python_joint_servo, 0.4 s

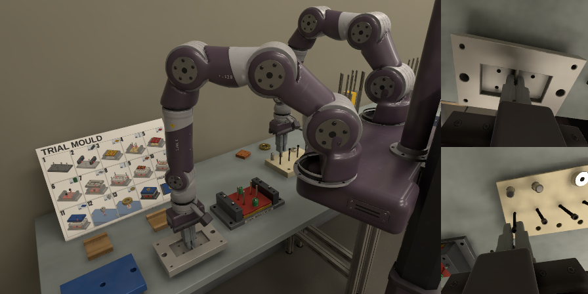R joints 2 30 40 94 0 16 12, 411 -199 102, 0 0 -100, -23 -97 0, 8. L joints 30 48 27 100 -1 5 -42, 354 356 41, 0 0 -100, -24 -97 0, 4. Torso joints 856. Base. Camera -158 729 644, 63 -64 -44, -73 -68 -5
right.servo_j([0.030, 0.531, 0.693, 1.640, -0.007, 0.277, 0.207])
right.gripper.move(0.008)
left.servo_j([0.515, 0.833, 0.476, 1.753, -0.023, 0.080, -0.739])
left.gripper.move(0.004)
torso.move(0.856)
base.move(0.000, 0.000, 0.000)

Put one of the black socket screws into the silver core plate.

right.servo_j([0.032, 0.457, 0.669, 1.685, -0.005, 0.331, 0.203])
right.gripper.move(0.007)
left.servo_j([0.512, 0.788, 0.471, 1.785, -0.020, 0.097, -0.739])
left.gripper.move(0.000)
base.move(0.000, 0.000, 0.001)
